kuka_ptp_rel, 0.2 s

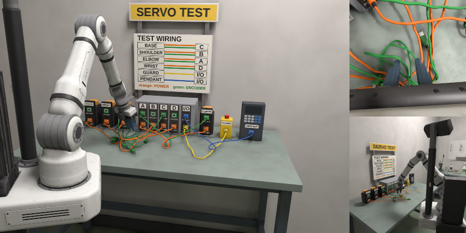R joints -67 34 108 -30 21 56, 324 522 87, 29 23 -93, 62 -78 0, 28. Torso joints 535. Base. Camera 198 -933 557, 23 94 -27, 97 -23 2

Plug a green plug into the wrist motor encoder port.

PTP_REL {A1 0.00, A2 -0.20, A3 -0.03, A4 0.29, A5 0.19, A6 -0.32}
